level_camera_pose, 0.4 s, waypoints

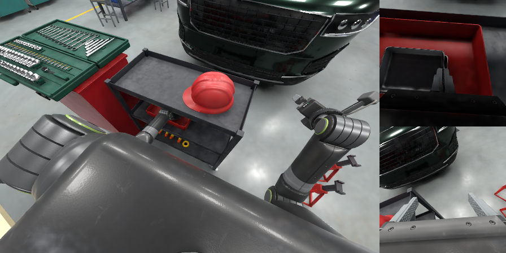R 441 367 293, 44 51 74, 76 23 -61, 110. L -87 777 570, 28 75 60, 89 2 -45, 2. Camera 1303, 0 86 50, 100 0 0
R610592323544551574576523439110 L478694392528575560589502455002

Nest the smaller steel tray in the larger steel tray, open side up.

L476696393527578557589502455000
